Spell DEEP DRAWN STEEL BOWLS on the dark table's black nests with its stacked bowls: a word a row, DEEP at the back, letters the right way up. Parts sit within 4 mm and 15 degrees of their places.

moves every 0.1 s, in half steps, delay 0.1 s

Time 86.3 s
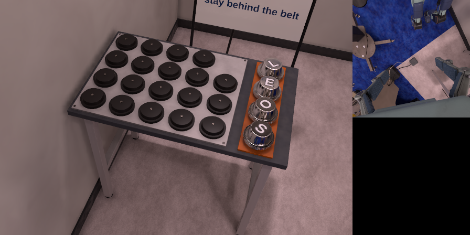C550 R557712258500600500422500563138e473618246

hold
R500494500
R500480500e500482500
R500468500e502464501
R500466500e502460501
R500474500e502470501
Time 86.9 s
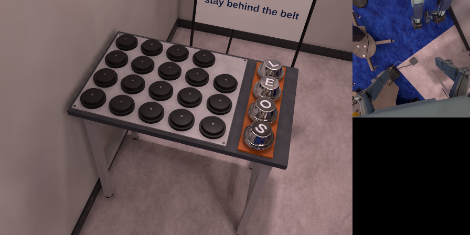C550 R557706258500600500422500563138e473612246

hold
hold
hold
hold
hold
hold
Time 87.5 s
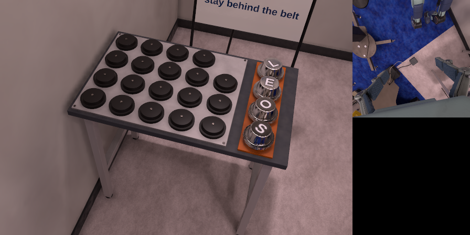C550 R557705258500600500422500563138e473611246

B503501501
B509502503
B516503505
B522505506
B527506508
B532507510
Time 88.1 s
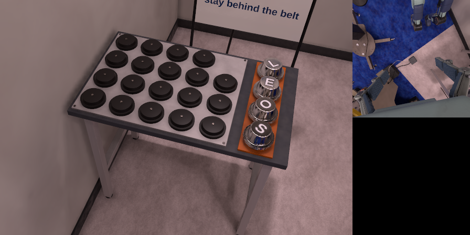C550 R560705267500600500421500561138e477611255

B537508511
B543510513
B547511514
B553512516
B556513517
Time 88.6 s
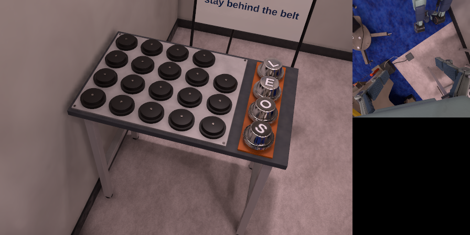C550 R567705293500600500418500558138e486611279

B559514518
B563515519
B565515519
B568516520
B569517521
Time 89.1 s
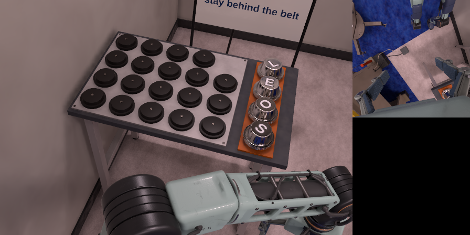C550 R577705334500600500414500552138e497611314

B570517521
B571517521
B571517521
B571517522
B570516522
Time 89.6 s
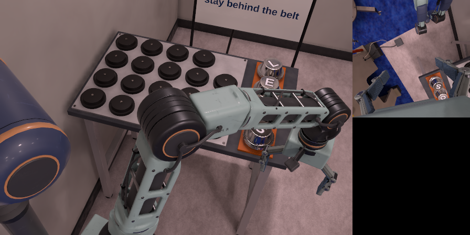C550 R584705380500600500410500545138e506611354

B569516521
B568516520
B565516519
B562515519
B560514518
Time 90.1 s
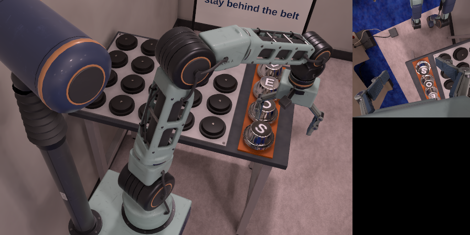C550 R587705425500600500407500537138e511611393

B555512517
B552512516
B548511514
B542510512
B537509511
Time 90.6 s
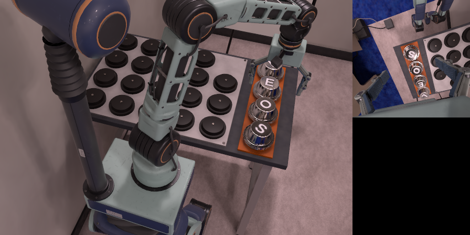C550 R587705460500600500405500532138e513611422

B532507510
B527506508
B522505507
B515503505
B509502503
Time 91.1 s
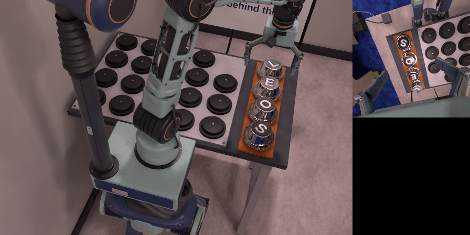C550 R587705479500600500404500529138e514611436

hold
hold
hold
hold
hold
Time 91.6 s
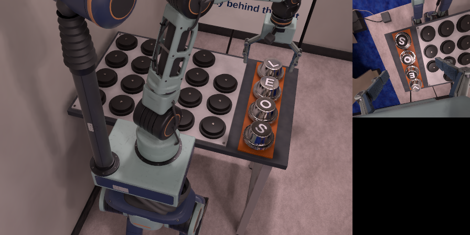C550 R587705480500600500404500528138e514611437

hold
R501504498
R504512493498500499500
R508522486496500499500
R513534479494500500500e518504501
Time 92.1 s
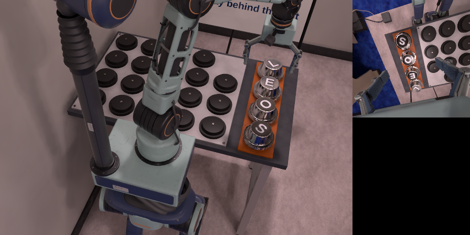C550 R587707479500600498404501528138e514611438

R514544473492500500500e525506499
R516552467490500499500e528508498
R515558465490500499500e530508499
R514564460492500500500e535510494
R513570458494498500500e539510489
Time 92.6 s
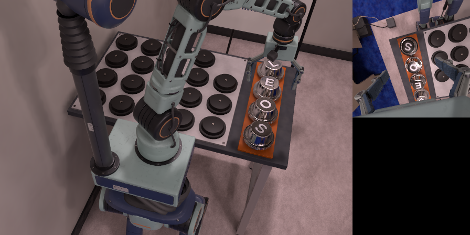C550 R591722470500600490404503528138e523613437

R509572457494496500500e542512486
R506570460496496501500e544512480
R502566465499494502500e544514473
R499564468501494502500e541514468
R495560474504494501500e538514465
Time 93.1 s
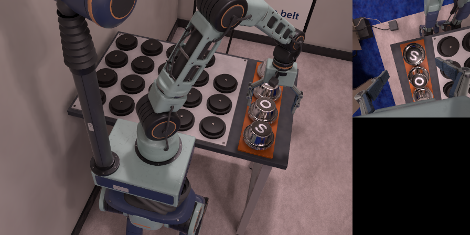C550 R593741460499599487403502524138e535617431

R493552481506494500500e532512462
R491544487508494500500e529512459
R492536493510494501500e527510460
R492528498511494499500e520510462
R494522500509496498500e517508465
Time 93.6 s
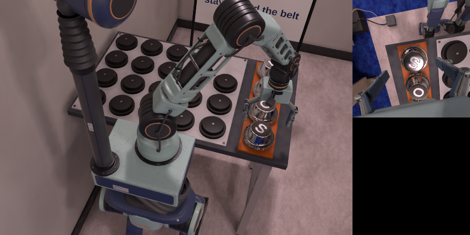C550 R591752457499600495402500518138e542620421

R496516501509498498500e513508471
R498512501506498500500e509506478
R498508501504498499500e505506485
hold
hold
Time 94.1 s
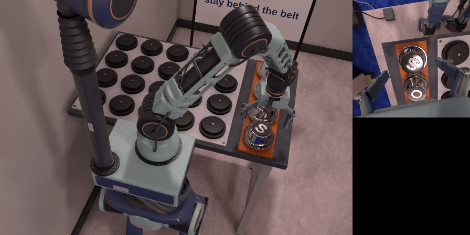C550 R590755457500600500401500516138e545622416

hold
hold
R500500500500500500488
hold
hold
hold
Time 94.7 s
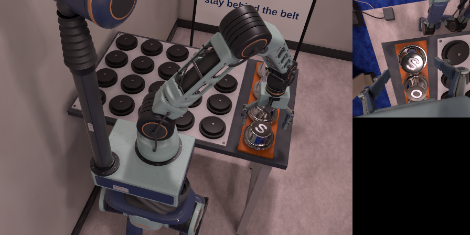C550 R590755457500600500401500516126e544622416

hold
hold
R494542500
R491580502
R493576502501500502500
R496548501
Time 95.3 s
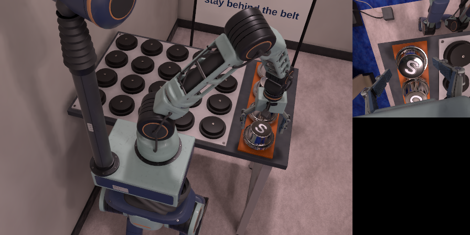C550 R589766457500600500401500516126e552627419

R498522499
R499510502
R502502501
hold
hold
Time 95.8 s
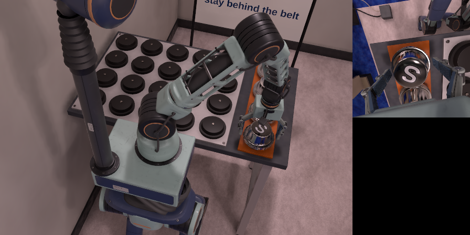C550 R588770457499600500401499516126e554629420

hold
hold
R500500500500500500482
hold
hold
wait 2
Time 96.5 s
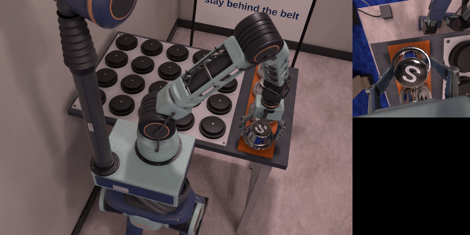C550 R589770457500600500401500516116e554629420

hold
R498496499
R498486499
R500468500
R500450500
R500446500
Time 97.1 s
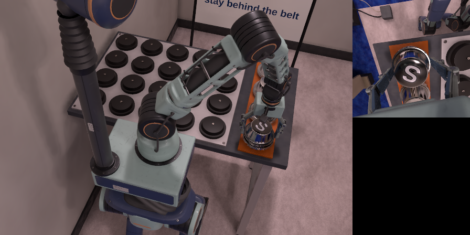C550 R588764457500600500401500516115e549625418

R500454500498500499500
R502468501
hold
hold
hold
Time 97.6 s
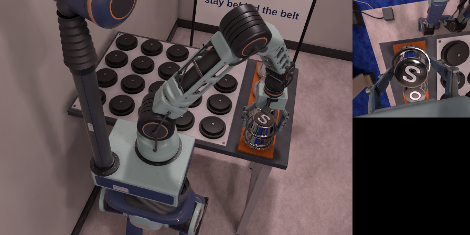C550 R588757457500600500401500516115e545622417

hold
R484500504500494500500
R464500510500488500500
R433498520500478500500
R405498530500470500500e464478510
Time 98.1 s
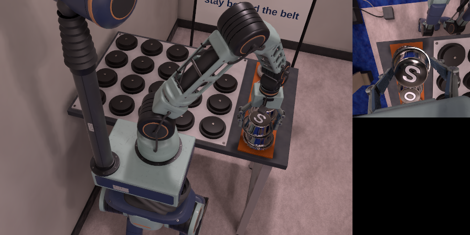C550 R581757460500600500400500507115e541620418

R385498534500462500500
R374502537501458502500
R381512535501460502500
R396524531501464502500
R431536521499474502500
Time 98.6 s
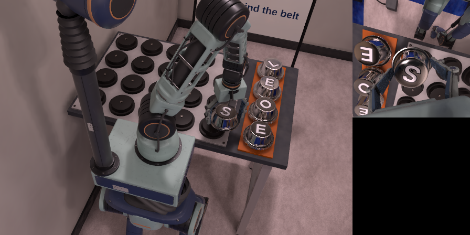C550 R550759469501600500404501471115e531615425

R472538508499484502500
R493528502
R500512500
hold
hold
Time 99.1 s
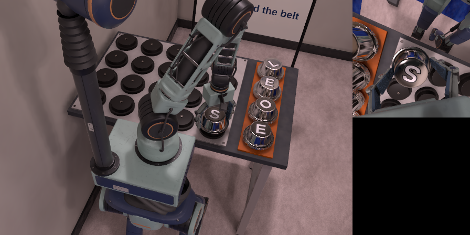C550 R546765470500600500406500465115e535617430

hold
R499512502
R499524504
R499534504
R499536502
R500526500
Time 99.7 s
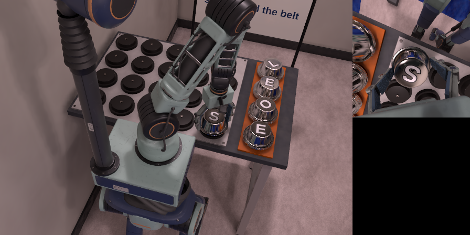C550 R546771470500600500407499465115e540621436

R500512500
R500504500
hold
hold
hold
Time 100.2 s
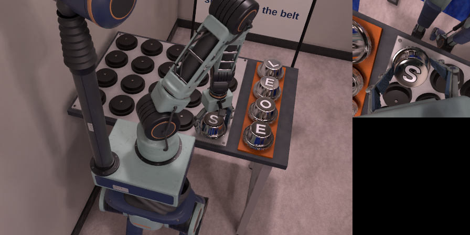C550 R546773470500600500406500465115e541622438

hold
hold
hold
R500500500500500500510
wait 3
R500496500
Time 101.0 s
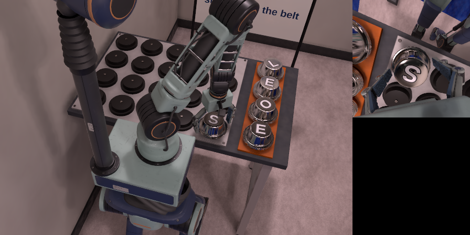C550 R546773470500600500406500465126e541622438

R501488498
R499474498
R499458498500498500500
R516446494
R553440485500496500500
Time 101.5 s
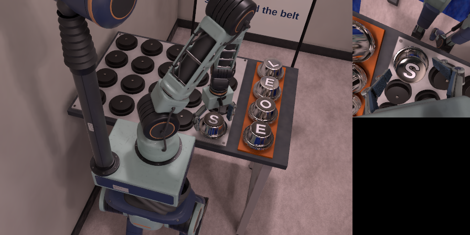C550 R546766470500600500407500464126e535617430

R590448473500494500500
R617470464499494502500
R631490460499494502500e556528446
R629500462500494500500
R611502465501494498500
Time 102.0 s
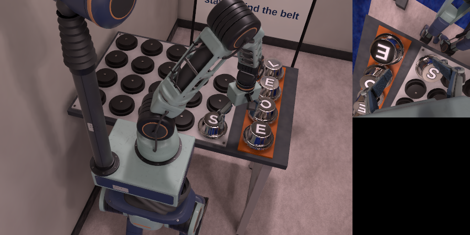C550 R573757462499600500409499459126e543621415

R579500474
R546500485499498498500
R523500494
hold
hold
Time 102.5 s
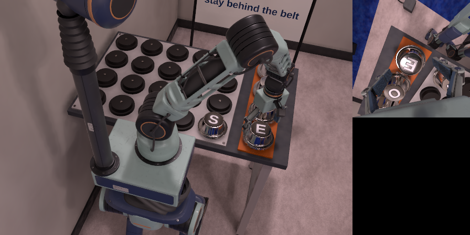C550 R588757457500600500410500456126e548624411

hold
hold
R500536500
R500568500500502500500
R501566502
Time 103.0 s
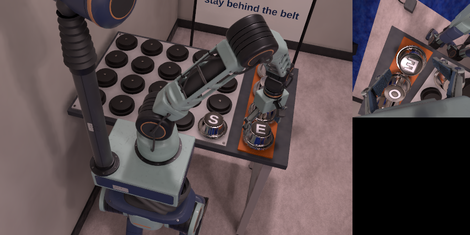C550 R588762457500600500410500456126e552627413

R500544500
R500520500
R500508500
hold
hold
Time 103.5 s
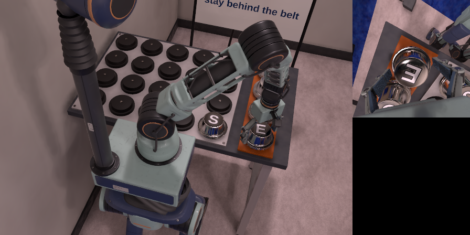C550 R588771457500600500410500457126e556631415

hold
R500500500500500500483
hold
hold
hold
hold
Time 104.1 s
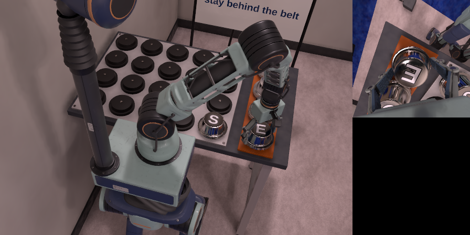C550 R588771457500600500410500457116e556631416

R500500500500500500492
R500494500
R500482500
R500464500
R500444500
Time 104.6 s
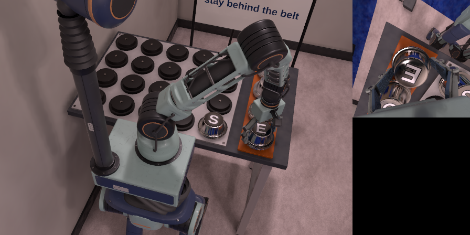C550 R588768457500600500410500457115e554628414

R498438499e465474477
R498448499e470480481
R500468500
R501486502
R500496500
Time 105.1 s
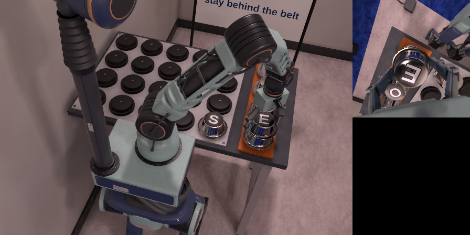C550 R588755457500600500410500457115e547623411

hold
hold
R488500511
R474500524
R447500545500502500500
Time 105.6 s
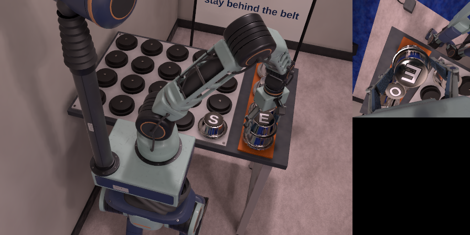C550 R587755459500600500410500457115e546623413

R425500563
R408500575500502500500
R400500583500504500500
R395500585
R394500589501504502500e483496556
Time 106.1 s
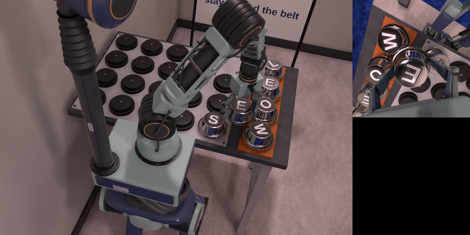C550 R564755477501600499408501460115e539619427

R397500586e488502555
R395500585501504502500e486504559
R392500588
R400508583502502501500
R418532569502502501500
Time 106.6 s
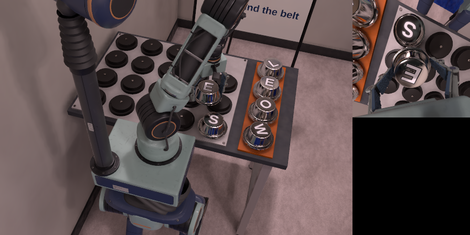C550 R535756501500600499407500463115e534620445

R441554549501502502500
R469560528501502502500
R491554510
R500540500
R502532499
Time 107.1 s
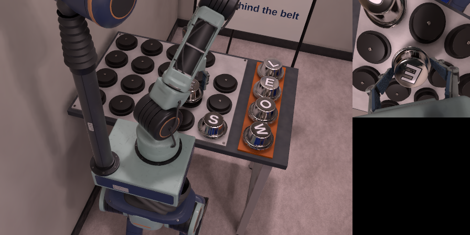C550 R525769510500600499407499464115e536628460

R502520501
R500512500
hold
hold
R500500500
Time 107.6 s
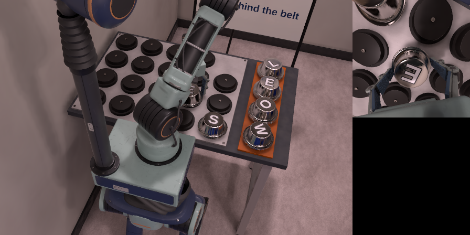C550 R525773509500600500407500464115e536630463

hold
R500500500500500500510
hold
hold
hold
R500498500
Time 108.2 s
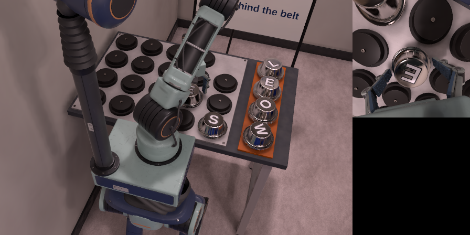C550 R525773509500600500407500464126e536630463

R500490500
R500480500
R500462500500502500500
R507448498500506500500e496474457
R535440490500508500500e503472442
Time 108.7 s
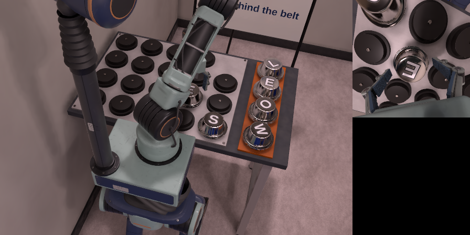C550 R525765509500600500406500466126e535626457

R567444479500512500500e511476436
R594462472500514500500
R610482467500516500500
R620494463499516502500
R618498463500516500500
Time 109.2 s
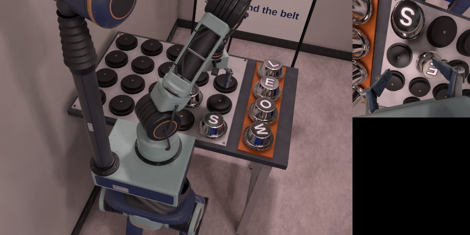C550 R550756502499600501402500478126e540623442

R620500463498516499500
R617500464498516499500
R617500464501516498500e543524469
R617500464501514498500
R609500466499514498500
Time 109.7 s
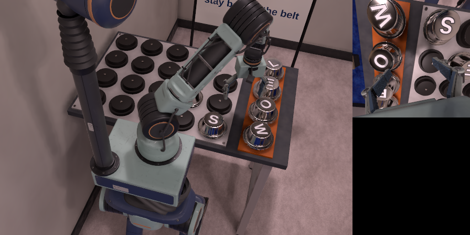C550 R582756492499600500400499493126e552629433

R594500472499512498500
R567500480501510498500
R539500489501506498500
R518500495
R507500498
